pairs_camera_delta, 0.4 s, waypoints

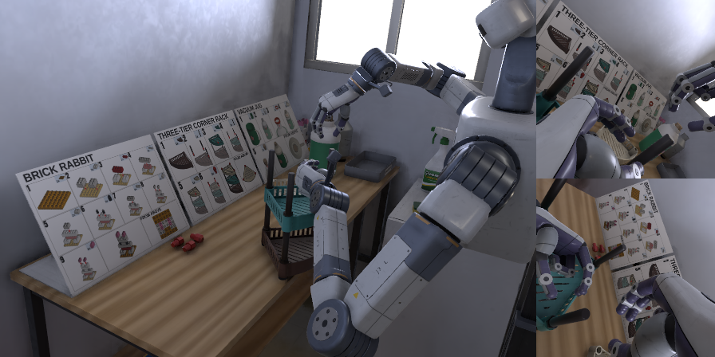R 168 -129 1295, -13 81 57, -96 3 -27, 30, tips 15 24 124, 24 69 125, 7 69 125, -10 41 66, -21 39 60. L 147 -27 1253, 49 -21 84, 86 28 -43, 32, tips 15 -23 124, 24 -69 126, 7 -70 125, -10 -42 60, -22 -41 54. Camera 659, 6 -93 -36

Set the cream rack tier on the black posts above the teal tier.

R: position x=-58 y=+55 z=+123 rotation rx=-5.8 ry=-0.3 rz=-1.9 grip=+1 thumb thumb_x=+0 thumb_y=+0 thumb_z=+0 index index_x=+1 index_y=+0 index_z=+0 middle middle_x=+0 middle_y=+0 middle_z=+0 ring ring_x=+0 ring_y=+0 ring_z=+0 little little_x=+0 little_y=+0 little_z=+0 | L: position x=-3 y=+3 z=-12 rotation rx=-18.8 ry=-2.4 rz=+15.7 grip=-1 thumb thumb_x=+0 thumb_y=-1 thumb_z=+0 index index_x=+0 index_y=-1 index_z=+0 middle middle_x=-1 middle_y=+1 middle_z=+0 ring ring_x=+0 ring_y=+1 ring_z=+6 little little_x=+1 little_y=+1 little_z=+4
